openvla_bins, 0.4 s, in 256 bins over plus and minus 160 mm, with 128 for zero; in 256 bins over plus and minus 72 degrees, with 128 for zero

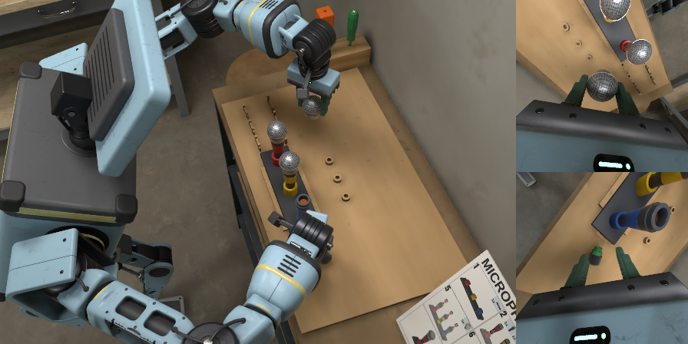R 126 159 1323, 11 17 98, 25 -96 14, 49. L 131 -159 1372, 7 55 83, -85 -41 34, 50. Base. Camera 1291, -6 -56 -83

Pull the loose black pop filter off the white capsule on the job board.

138 135 130 130 115 155 114 128 128 128 128 128 128 93 128 128 128
